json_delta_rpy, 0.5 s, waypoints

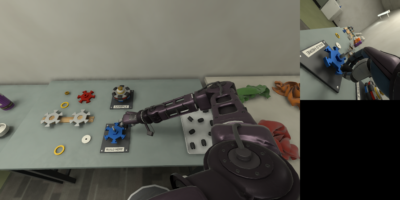R 464 -103 88, 33 20 -92, 45 82 34, 18, tips 14 24 105, 20 55 105, 6 55 105, -9 36 47, -18 35 43. Base. Head -31 50. Camera 117 -42 689, 55 -33 -77, -51 -86 0

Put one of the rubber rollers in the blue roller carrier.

{"arm": {"position": {"x": -7.2, "y": 20.8, "z": -16.7}, "rotation": {"roll": -0.1, "pitch": -0.2, "yaw": 1.4}, "grip": 0.05, "thumb": {"thumb_x": 1.3, "thumb_y": 14.9, "thumb_z": -4.2}, "index": {"index_x": -1.7, "index_y": -9.1, "index_z": -2.3}, "middle": {"middle_x": -0.5, "middle_y": -5.7, "middle_z": -2.3}, "ring": {"ring_x": -0.3, "ring_y": -0.6, "ring_z": -0.3}, "little": {"little_x": 0.3, "little_y": 0.0, "little_z": -0.1}}, "base": {"forward": 0.0, "left": 0.2, "turn_left": 0.0}}
